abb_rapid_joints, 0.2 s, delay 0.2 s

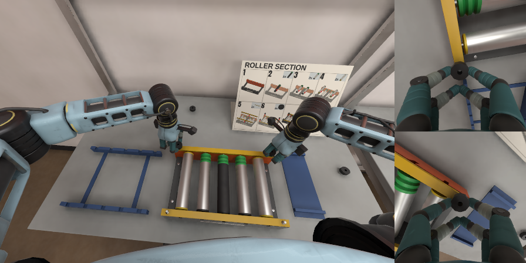R joints 37 83 -54 128 75 -81 112, 354 -317 97, 0 0 -100, 39 -92 0, 23, tips 19 -20 130, 19 20 131, -19 5 126, -19 -5 126. L joints 79 25 -93 97 -101 83 -129, 443 46 98, 0 0 -100, -93 37 0, 24, tips 19 19 130, 19 -21 131, -19 -7 127, -19 4 126. Torso joints 772. Base. Camera 125 -10 612, 58 -6 -81, -11 -99 0
T_ROB_R: MoveAbsJ [37.5,82.7,-54.1,128.0,74.9,-80.7,111.7], vmax, fine, tool0;
T_ROB_R: g_MoveTo 22.9;
T_ROB_R: Set_thumb [18.5,-19.5,130.2];
T_ROB_R: Set_index [18.6,19.6,130.7];
T_ROB_R: Set_middle [-18.6,5.0,125.8];
T_ROB_R: Set_ring [-18.6,-5.3,125.8];
T_ROB_L: MoveAbsJ [79.1,25.1,-93.4,97.0,-100.8,83.2,-128.9], vmax, fine, tool0;
T_ROB_L: g_MoveTo 23.6;
T_ROB_L: Set_thumb [18.6,18.9,130.2];
T_ROB_L: Set_index [18.6,-20.9,131.1];
T_ROB_L: Set_middle [-18.6,-6.6,126.9];
T_ROB_L: Set_ring [-18.6,3.9,126.3];
Set_torso [771.9];
Set_base [0.0,0.0,0.0];

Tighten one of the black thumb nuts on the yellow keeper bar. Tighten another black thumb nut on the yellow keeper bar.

T_ROB_R: MoveAbsJ [41.5,80.5,-58.0,128.6,74.3,-81.7,164.7], vmax, fine, tool0;
T_ROB_R: g_MoveTo 8.2;
T_ROB_R: Set_thumb [18.7,4.2,120.0];
T_ROB_R: Set_index [18.6,-15.7,111.7];
T_ROB_R: Set_middle [-18.6,-14.5,114.4];
T_ROB_R: Set_ring [-18.6,14.2,114.5];
T_ROB_L: MoveAbsJ [80.4,23.5,-94.5,94.2,-99.5,82.3,-158.5], vmax, fine, tool0;
T_ROB_L: g_MoveTo 8.6;
T_ROB_L: Set_thumb [18.6,-1.1,123.2];
T_ROB_L: Set_index [18.6,10.6,115.9];
T_ROB_L: Set_middle [-18.6,9.4,118.1];
T_ROB_L: Set_ring [-18.6,-11.0,117.5];
Set_base [-0.1,-0.1,0.0];
